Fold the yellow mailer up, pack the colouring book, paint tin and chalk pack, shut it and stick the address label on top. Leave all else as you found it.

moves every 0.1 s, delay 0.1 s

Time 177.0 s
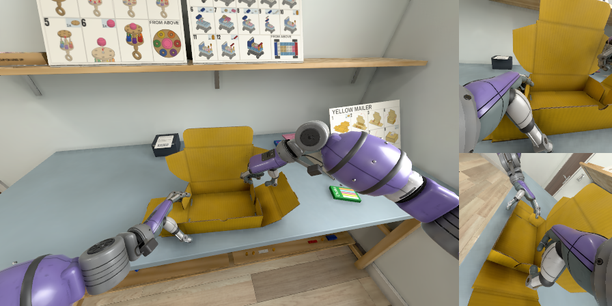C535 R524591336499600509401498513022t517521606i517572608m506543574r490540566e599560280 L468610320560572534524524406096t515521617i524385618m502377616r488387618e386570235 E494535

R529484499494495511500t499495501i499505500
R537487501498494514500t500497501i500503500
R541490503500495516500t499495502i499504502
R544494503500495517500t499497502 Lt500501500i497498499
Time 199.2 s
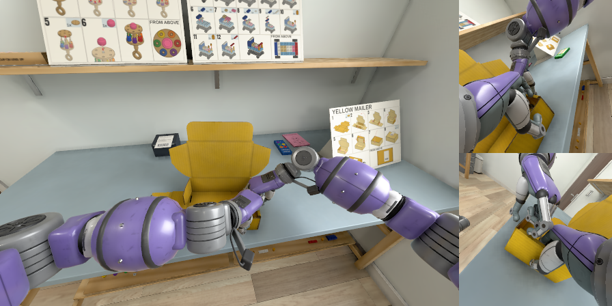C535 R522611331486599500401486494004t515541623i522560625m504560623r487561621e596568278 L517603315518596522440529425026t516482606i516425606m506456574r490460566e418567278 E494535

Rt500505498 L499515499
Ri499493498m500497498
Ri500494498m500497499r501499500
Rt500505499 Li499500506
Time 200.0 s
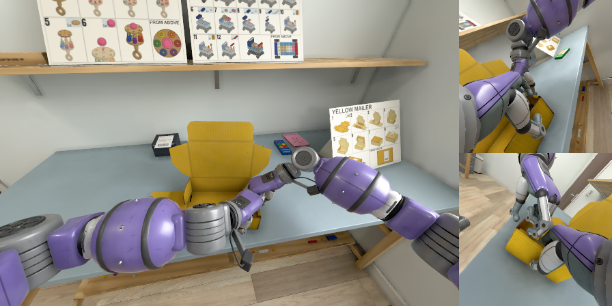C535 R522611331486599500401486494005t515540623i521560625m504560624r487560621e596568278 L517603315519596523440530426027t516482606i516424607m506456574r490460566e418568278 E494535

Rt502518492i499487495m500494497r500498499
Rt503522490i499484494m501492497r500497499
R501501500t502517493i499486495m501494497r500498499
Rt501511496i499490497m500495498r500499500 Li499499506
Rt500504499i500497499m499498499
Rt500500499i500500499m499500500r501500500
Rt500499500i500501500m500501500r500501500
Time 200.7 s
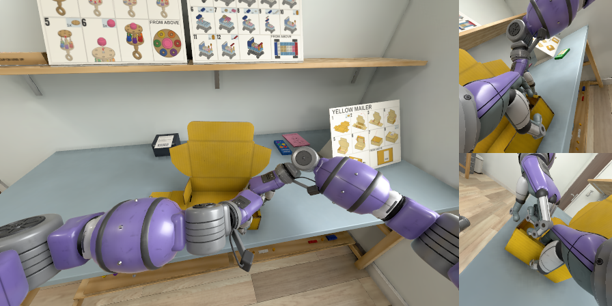C535 R522611331486599500401486494005t515540623i521560625m503560624r487560621e596568278 L517603315519595523440530426027t516482606i516424607m506456574r490460566e418568278 E494535

R501500500t500499500i500501500m500502500r500502500
Ri500501500
hold
hold
R500501502
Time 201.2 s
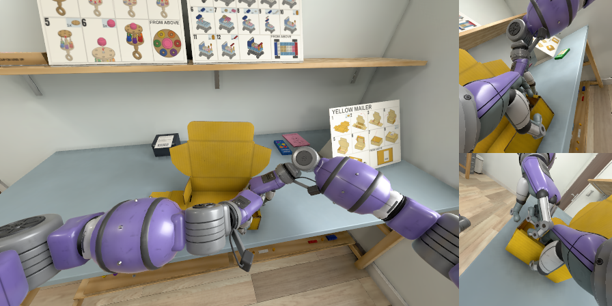C535 R523611331486599499401486494009t515538623i521563625m503563624r487562621e597568277 L517603315519595523440530426027t516482606i516424607m506456574r490460566e418568278 E494535

hold
Rt500498500i500502500m500502500r500502500 L496506500
R499500501 L492488499
R499499501t500493500i500504500m500504500r500504500 L484477498496500504500t500501500i499498504e489476505
R498499500t500492501m501504501r500504500 L471474495496500504500i500500499e476471498
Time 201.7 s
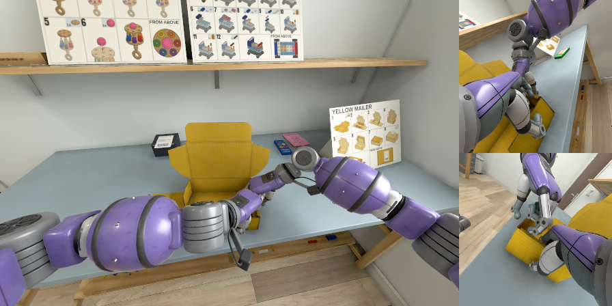C535 R522611331486599499401486494012t515537623i521564625m503564624r487564621e596568277 L515601314517596521440527425027t516482606i516424612m506456574r490460566e417566278 E494535

R498499499t500490501i500504500m501505501r500505500 L460482492496500504500t500499500i500498500e467475488
R498499500t500492501r500504500 L455487491495500503500t500501500i500497497e462477480
L452488491495500503500t500501500i500498500
L451488491495500504500t500498500i500502500m500500498r500500498
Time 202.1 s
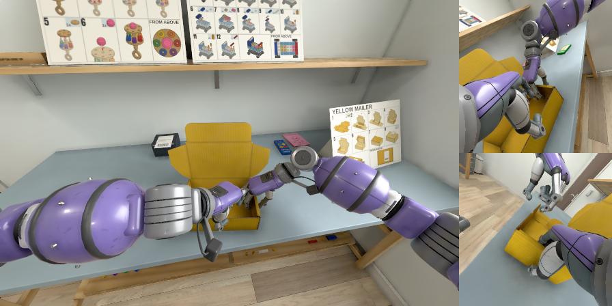C535 R522610331486599499401486494027t515527624i521569625m504570625r487569621e596568278 L500593311512598515439520423028t516482606i515422612m506456574r490460566e404555273 E494535

L451489490495500504500i500503500
Rt500499500 L450489491495500504500t500499500i500501498m500500499r500500499
L462492493496500503500t500503501i500499497m500500501r500500501
L482496496i500498497m500500502r500500502
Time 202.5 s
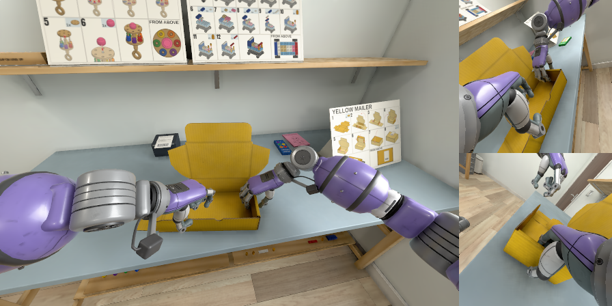C535 R521610331486599499401486494030t515524624i521569625m504570625r487570621e596568278 L478588306507599509438511422026t516481606i516423611m506456573r490460564e388546259 E494535

Lt500503500i500499498
L500501501
hold
R500493499t500499500i500501500r500501500
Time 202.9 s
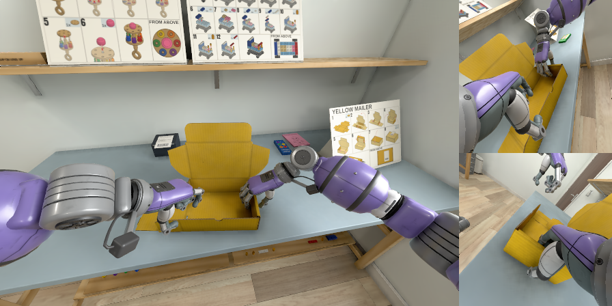C535 R521610331486599499401486494030t515524624i521569625m504570625r487570621e596568278 L473587305506600507438509422030t516484607i516422608m506456574r490460566e385544255 E494535

R500480499
R500470500t500498500i500502500m500501500r500501500
R500467501
R500468500m500502500r500501500 L500500500
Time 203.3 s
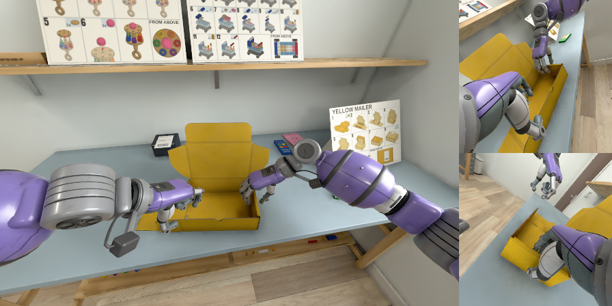C535 R522603331486599500401486494032t514523624i521570625m504570625r487571621e597565278 L473587305506600507438509422030t516484607i516422608m506456574r490460566e385544255 E494535

R500468500
R500475500
R500488500
hold
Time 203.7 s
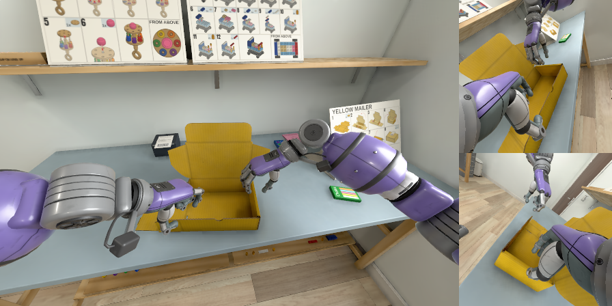C535 R522590331486599499401486494035t514522624i521571625m504572625r487572621e597561281 L473587305506600507438509422030t516484607i516422608m506456574r490460566e385544255 E494535

hold
R489500499500504498500t501497500i500503500m500503500r500503500 L492502497499502501500t499503503i499498503
R478499499499508496500 L484504494499503501500
R474498499499509495500t500495500i500505500m500504500r500505500e490495510 L480505493499502501500t499504505i499496506e489492480
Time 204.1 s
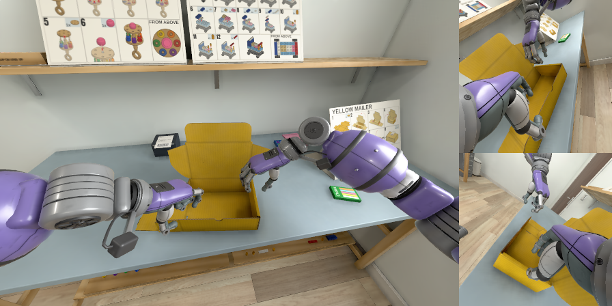C535 R520589330487599499401487497036t515521624i521572625m504573625r487573621e597561281 L472587305505600506437508423032t516485608i516421608m506456574r490460566e384544253 E494535

R475498499500509495500t500497500i500503500r500503500 L481506493499502501500i500498503
R476498499500509495500t500495500i500505500m500505500r500505500 L482505493498503501500t500504506i500496507
R476500499500509495500t500497500i499502500m500502500r500502500 L481506492498503501500t500502503i500498503
R477504499500508496500t500495500i499505500m500505500r500505500 L481505493499503501500t500505508i500498507
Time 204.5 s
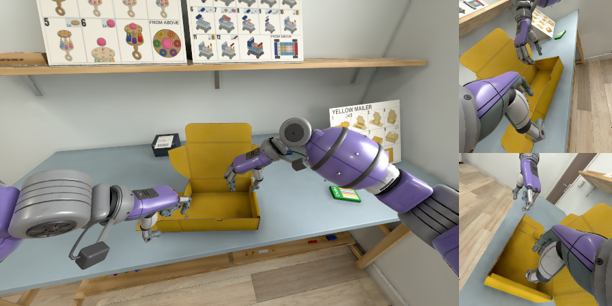C535 R509589330495600499401495511046t515517624i522577625m504578625r487578621e591559286 L464590302504600504434506425038t515490614i515417615m506456574r490460566e380541245 E494535

R480510499500507497500t500497500i500502500m500502500r500502500 L481505493499503501500t500502504i500498503
R486521499500505497500t500496500i500503500m500503500r500503500 L482506493498503502500t500504506i500497507
R491533499500503498500i500502500 L482506493498503502500t500501503i500497503
R496544500 L482506493498502501500t499505503i500494503
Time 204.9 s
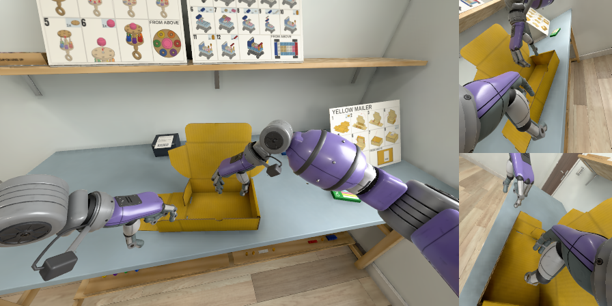C535 R501594330501600499402501521054t515512624i521581625m504581625r487582621e585561289 L455592298502600502430503428045t515494621i515412622m506456574r490460566e377539236 E494535

R499548500 L483508493499502501500t500502502i500498501
R500538499 L485513494499502501500t502506501i500495501
R500523500 L487519496499502501500t501502500i501500500
R500517500e500504498 L491527497t500506500i501495500
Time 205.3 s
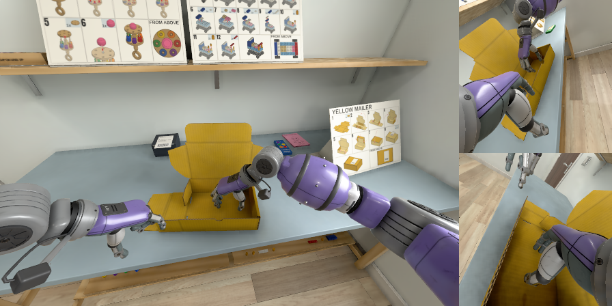C535 R500612330502600499402502522057t515511624i521583625m504583625r487583621e584569286 L448596295500600500428501431052t515498624i515407625m506456574r490460566e376538229 E494535

R500516500 L495531498t499505500
R502512500 L498521499i500496500
Rm500502501
R502512499i500502501
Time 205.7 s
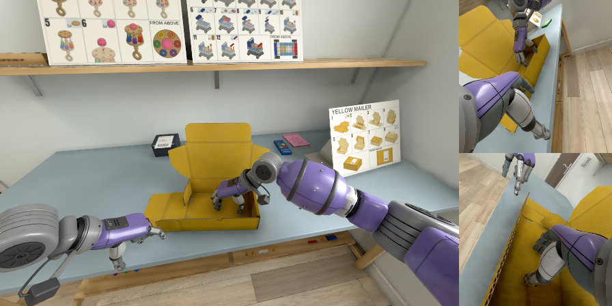C535 R499615330500600500402500522056t515510624i521581625m504581625r487583621e584570286 L445607294500600500427500432061t515505624i515402625m506456574r490460566e376541228 E494535

Rt500501501i500503501m500503501 L500500502
L499501502
Ri500504501 L496505506
Rm499503501 L493509510
Rm499503501 L493507514500499500500
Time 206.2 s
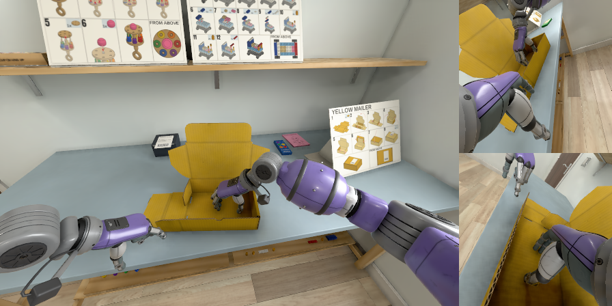C535 R499615330500600500402500522056t515511625i521581625m504582625r487583621e584570286 L444608295500600500427500431061t515505624i515402625m506456574r490460566e376541229 E494535

Ri500505500 L494502518500497500500
Rm500503501 L498500521500494500500
L502500521500491500500
Ri500506500 L508501519500487500500e505504518
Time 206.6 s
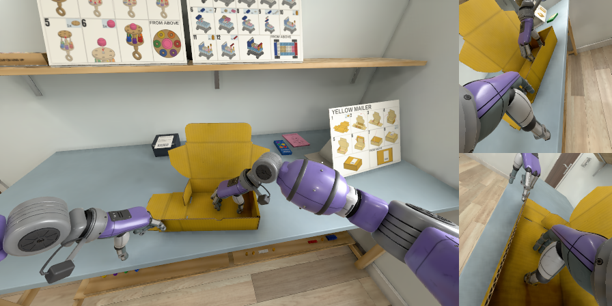C535 R499615330500600500402500522056t515511625i521581625m504583625r487583621e584570286 L442609302500600500431500428061t515505624i515402625m506456574r490460566e377543233 E494535

L513501518500483500500i499499500
Rt500500499m500503501 L516500514500482500500
Ri500506500 L516500510500483500500
Ri500506500 L516500508500484500500i499497499
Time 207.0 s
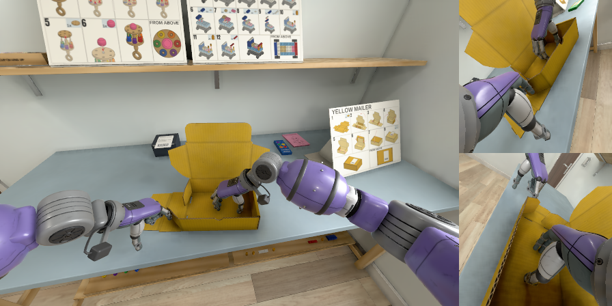C535 R499615330500600500402500522056t515511625i521582625m504583625r487583621e584570286 L447609309500600499449500414061t515505624i515403626m506456574r490460566e379545241 E494535

Ri500507500 L516501507500484500500t500498500i500498499
L516501506500484500500t500499500
L516501504500484500500t500499500i501499500
Rt500501501 L517500504500484501500i501500500
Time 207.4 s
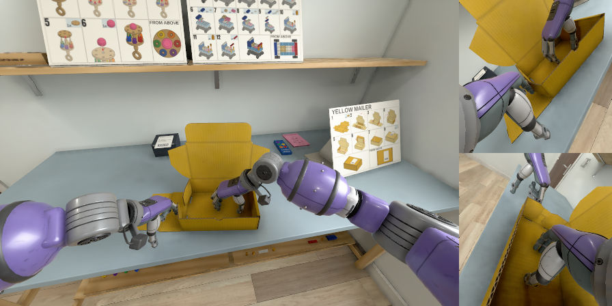C535 R499615330499600501402499522057t515511624i521582625m504583625r487583621e584570286 L454609312500600500471500404060t515504624i514402625m506456574r490460566e383551249 E494535

L517500504500484500500t500499500i501501500
Ri500507501 L515501504500486500500t500494501i500505501m500500499r500500499e516509521
Rm499504502 L514501503500488500500t500489501i500511501m500500497r500500497
L513501503500489501500t501482501i501517501
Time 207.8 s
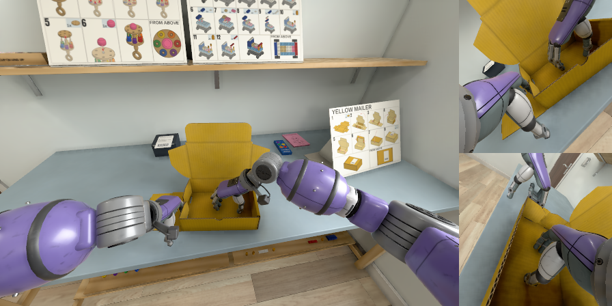C535 R499615330500600501402500522058t515511624i521585625m504583625r487583621e584570286 L461609313501600500495500400057t515502624i515404626m506456574r490460566e390556258 E494535

Ri500503500 L512502503499490501500t501480500i502519500m500500497r500500497
Rt500501500i500505499m500502500 L509501503498493500500t501479498i502519498m500500497r500500497
Rt500506500i500500499m500499500 L508501503497496499500t499511498i499490497m500500503r500500503
Rt501510500i500497500m500498500 L508501503497497500500t499515499i498485499
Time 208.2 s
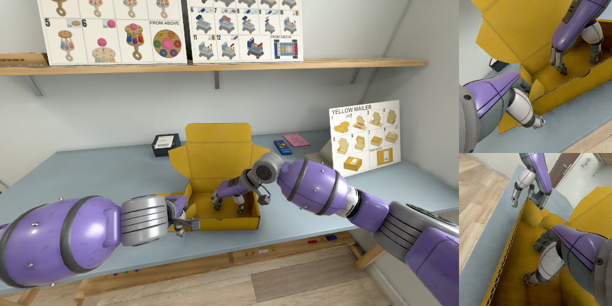C535 R499615330500600500402500522058t515510624i521585626m504582625r487583621e584570286 L465609314500600499510499400022t516479625i517427626m506456571r490460562e396560264 E494535

Rt501509499i500498500 L508500503497498501500t499509500i499492500m500501502r500500502
Rt500508499m500499500 L506501502496498501500t501490500i501511500m500501497r500499498
Rt500506499 L505501502496498500500t501482498i501518498m500500497r500500497
Rt500504500 L505500502496499500500t502475496i502523496m500500497r500500497
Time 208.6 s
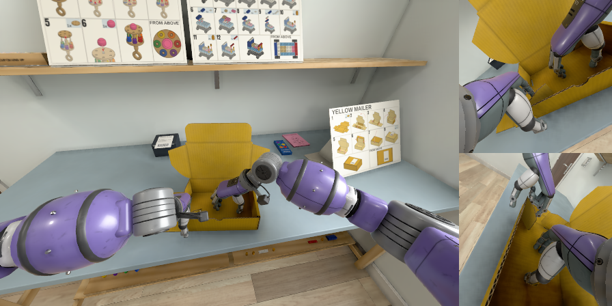C535 R499615330500600500402500522056t515512624i521585625m504582625r487583621e584570286 L468609315501600495514495401035t515488624i515419625m506456573r490459564e399560267 E494535

Rt500502501i500499501m500500501 L506500501496500499500t502481496i502517496m500500497r500500497
L505501501495500499500t501488497m500500497r500500497
Rt500501500 L505501502496501500500t502493498i500502500m500500497r500500497
Ri500501500 L507501501498503500500t503493498i499500500m500500497r500499497
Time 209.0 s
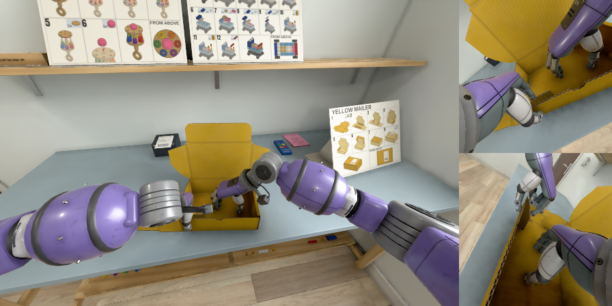C535 R499615331500600500402500522056t515512624i521584625m504582625r487583621e584570286 L470609315502599488516488402006t514469622i518442621m506455569r490459560e402560270 E494535

Rm500501500 L507502501499504500500t503494498i500499500m500500497r500499497
L501502501500503500500t503493498i500500499m500500497
Rt500500501 L494500503502503500500t502495498i500499500m500500497r500499498
L490500504502503500500t502494498i500501500
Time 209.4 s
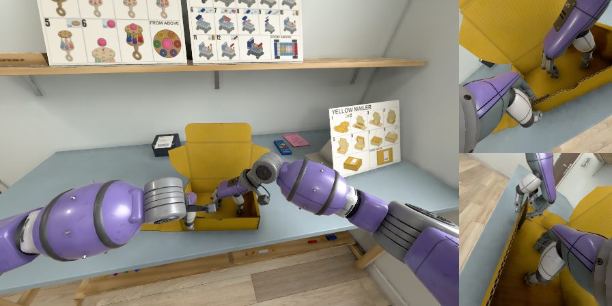C535 R499615330500600500402500522056t515512624i521585625m504582625r487583621e584570286 L471609315501599487512487402005t515468622i518442621m506455565r490458557e402560270 E494535

L488500504502503500500t501495498i500499501m500500498r500499499
Rt500499500 L487499503503504500500t500489496i501505498r500499499
L486499502504506500500t499491497i500504498r500499500e486492488
L486499501503507500500t498494498i500501499
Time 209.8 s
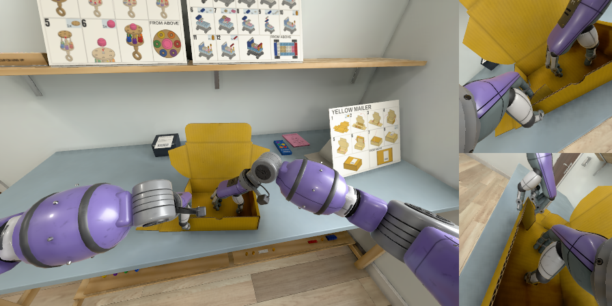C535 R499615330500600500402500522056t515512624i521585625m504582625r487583621e584570286 L467609315501600490507490401006t518469622i518441621m506455562r490457555e398559267 E494535

L485498501503507500500t498498500i500495502
L484499500504508500500t497502501i499492503
L484500498504509500500t499505501i499490503
L484500496503510500500t500509502i499490502m500500501
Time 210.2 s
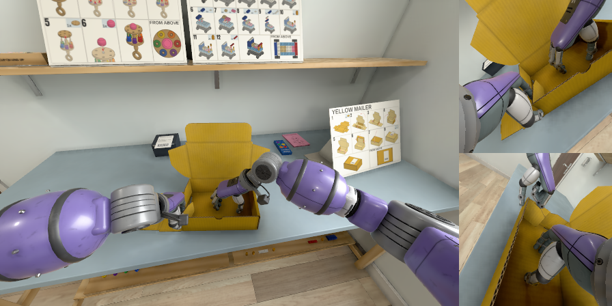C535 R499615330500600500402500522056t515512624i521585625m504582625r487583621e584570286 L462608315500600496497496400007t516468622i517438622m506455562r490457555e392556260 E494535

L486500496503509500500t500510501i499491501
L491501498t499522500i499480500m500502512r500503511
L497501500500502500500t499515501i499488500m500502511r500503510
Lt500504501i500498499m500501505r500501504
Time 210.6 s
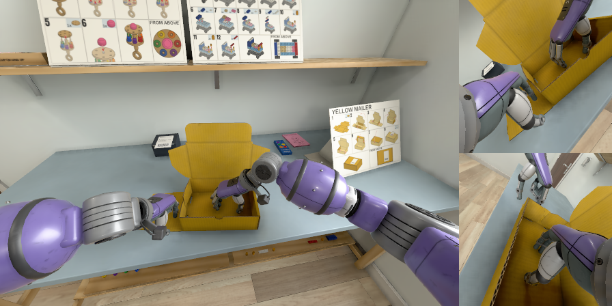C535 R499615330500600500402500522056t515512624i521585625m504582625r487583621e584570286 L456608313500600500485500401028t516482623i516423624m506456566r490458558e386554252 E494535

Lt500506499i500495499m500500503r500500502
L498499501t500504497i500495497
L490492505501504499500t500503500i500497500m500500502
L483486509501509499500t500494501i500506499m500500498r500500499
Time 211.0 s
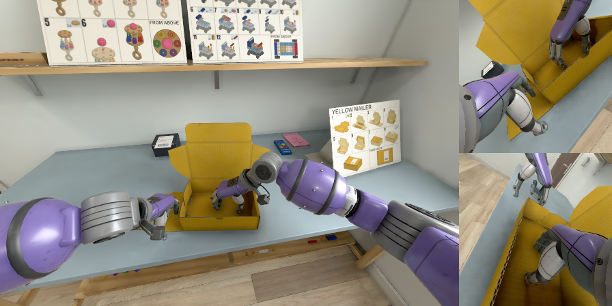C535 R499615330500600500402500522056t515512624i521585625m504582625r487583621e584570286 L456608313500600500484500401043t516493623i515414623m506457574r490460565e386553252 E494535

L480490512501514499500t500500497i500501496m500499500r500500501
L481496516502517499500t500498498i499500500r500500501
L482500517502518499500t500490499i500509499m500500499r500500499
L482501518502519499500t499501497i500503492m500500501r500501500
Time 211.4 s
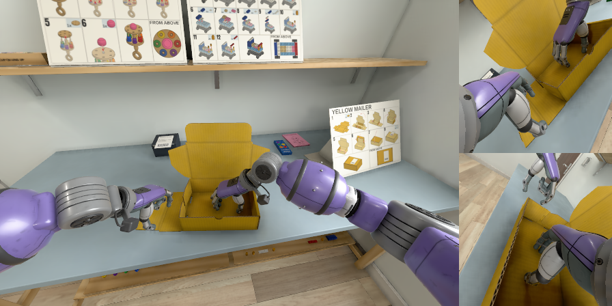C535 R499615330500600500402500522056t515512624i521585625m504582625r487583621e584570286 L448604318501600502465503406040t516491621i515416620m506456574r490460566e382548246 E494535

L482501518502519498500t499501492i500499492m500500501r500500501
L483502517503519498500t500504493i500496492r500500501
L483503515503519498500t500499492i500500496
L485505513502519498500t500496500i500505499m500500499r500500499
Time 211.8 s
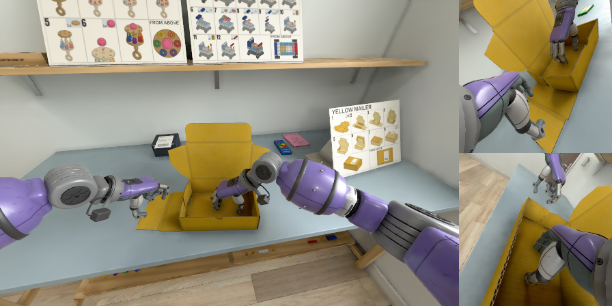C535 R499615330500600500402500522056t515512624i521585625m504582625r487583621e584570286 L440604326505600505440507420037t515489615i515419613m506456574r490460566e381545245 E494535

L487507510502519498500t500488498i501511497m500500497r500500497
L488510507502519497500t501496494i501502497m500501500r500500501
L489511506502518497500t500499498i500500499m500501500r500500501e506508510
L490511506502519497500t500505497i500497499m500500502
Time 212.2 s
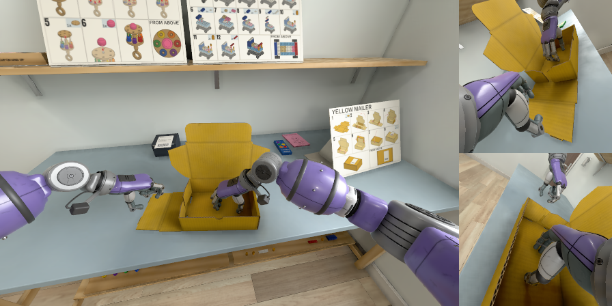C535 R499615330500600500402500522056t515512624i521585625m504582625r487583621e584570286 L434606330510599506421512440024t516480611i516427608m506456573r490460565e382548248 E494535

L490511505502519497500t500503499i500500499
L490512504502519497500t500499498i501505498m500499500r500500499
L490511505502518497500t500500499i500501500r500500501
L490510505501517497500t501497498r500500501
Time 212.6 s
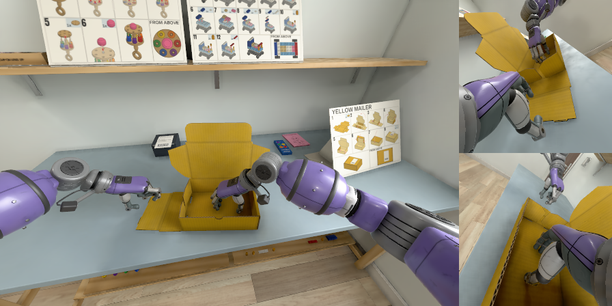C535 R499615330500600500402500522056t515512624i521585625m504582625r487583621e584570286 L430611332517598506408518465028t516484608i516426607m506456574r490460566e387553254 E494535

L494507504501511498500i500499500
L498503502i500499500m500500501
Lt500499500
Lr500500499
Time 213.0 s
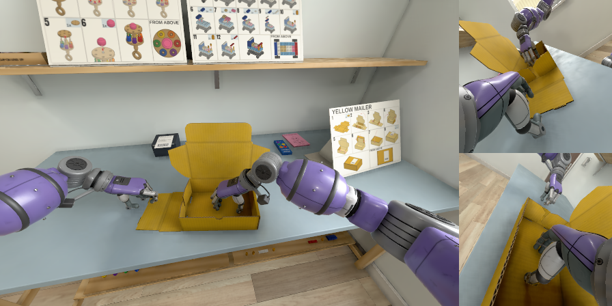C535 R499615330500600500402500522056t515512624i521585625m504582625r487583621e584570286 L428613333521598504404522482025t516481606i517426607m506456574r490460567e391556259 E494535

L500502501
L502508502
L504514503
L504514502
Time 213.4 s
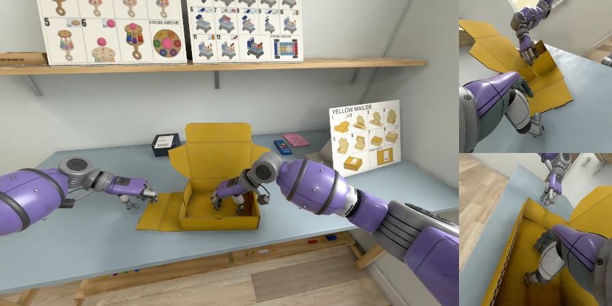C535 R499615330500600500402500522056t515512624i521585625m504582625r487583621e584570286 L428615333521598504404521481025t516480606i516425607m506456575r490460566e392557260 E494535

L503510501
R501512499 L502505501
R500512499
R500512499 L504503501
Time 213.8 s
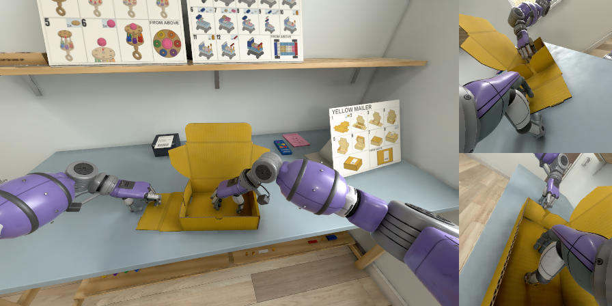C535 R499615331500600500402500522056t515512624i521584625m504582625r487583621e584570286 L429618333520598504404521481025t516480606i516425607m506456575r490460566e393559260 E494535

R499512499 L507503501
R498512499 L509503501
L509502501e500498502
R499512498 L505499501
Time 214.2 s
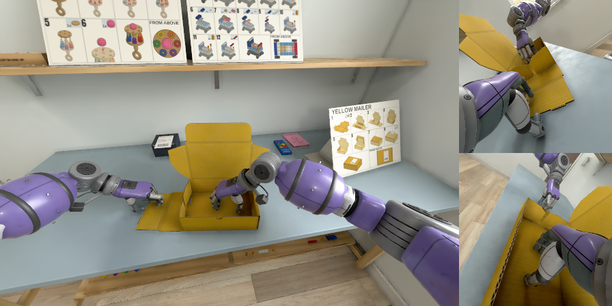C535 R498615331500600500402500522057t515509624i521582625m504581625r487583621e583570286 L431618334520598504404521481025t516481606i516425607m506456575r490460566e393559261 E494535

R500512498 L504496501500500496500
L503492500501500490500t501498500
L502488500503500484500
L503485501503500482500t502497499
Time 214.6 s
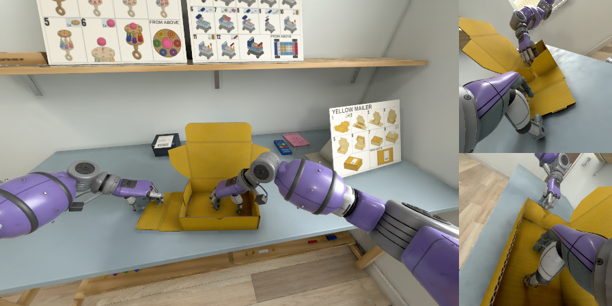C535 R498615331500600500402500522058t515507624i521580625m504581625r487583621e583570286 L432616333526596505405526481027t516483608i516425607m506456575r490460566e392558260 E494535

L504485501503500482500t502496498
L506485500503500483500
L508486500503500484500t502495498
L510487501502501486500
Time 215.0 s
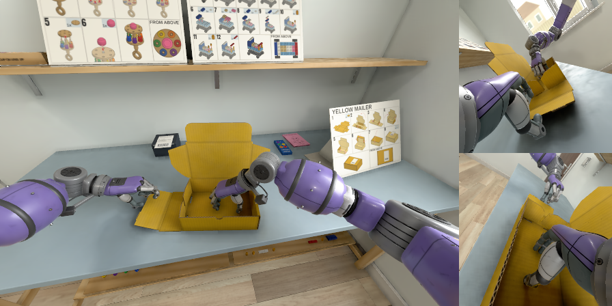C535 R498615331500600500402500522058t515507624i521580625m504581625r487583621e583570286 L433609333550586510415551483026t516482606i516425607m506456575r490460566e393562258 E494535

L512488501502501488500t503497499e507513498
L513489500501500491500e505514495
L512492500501500494500e503511495
L509496500t501500501
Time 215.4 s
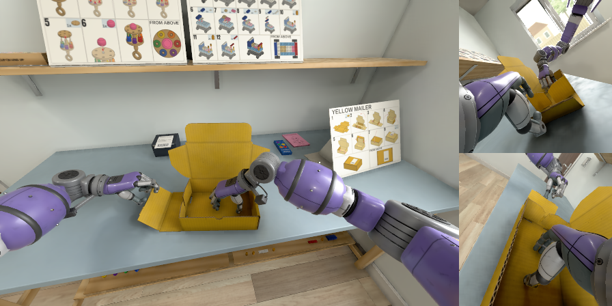C535 R498615331500600500402500522058t515507624i521580625m504581625r487583621e583570286 L437602334563576513425564485023t518478605i516425607m506456575r490460566e395567258 E494535

L505500501500500498500t501501501
L502502501t500501502
Lt500502502
Lt499502502
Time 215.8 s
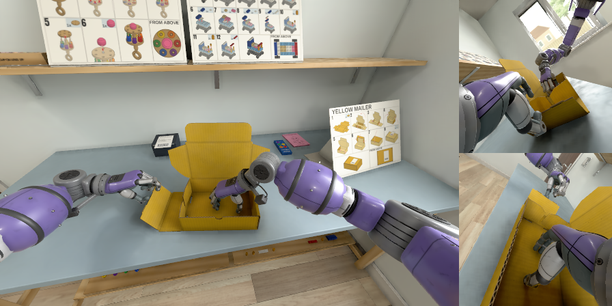C535 R498615331500600500402500522058t514507624i521580625m504581625r487583621e583570286 L439600334565574513427567486023t518478605i516425607m506456575r490460566e395568257 E494535

Lt499502502
Lt499502502
L502503501499500500500
L496505501498500505500t499502502
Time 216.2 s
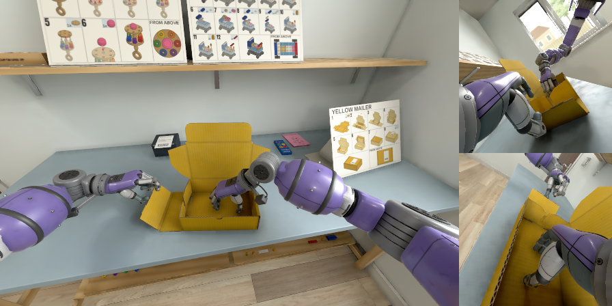C535 R498615331500600501402500522058t514507624i520580625m504581625r487583621e583570286 L439600334565574513427567486024t517480606i516425607m506456575r490460566e395568257 E494535

L489508501498500511500
L482518501497500516500
L477529501496500518500
L484531501496500518500t500499499
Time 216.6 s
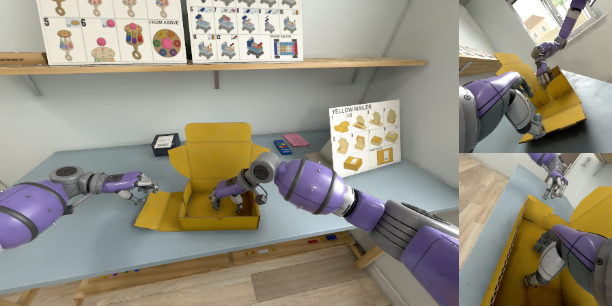C535 R498615331500600500402500522058t514508624i520580625m504581625r487583621e583570286 L434605333554584511418555484026t516481607i516425607m506456575r490460566e394565257 E494535

L495526502497500518500
L502519502497500517500
L504514501497500516500
L507508501498500511500
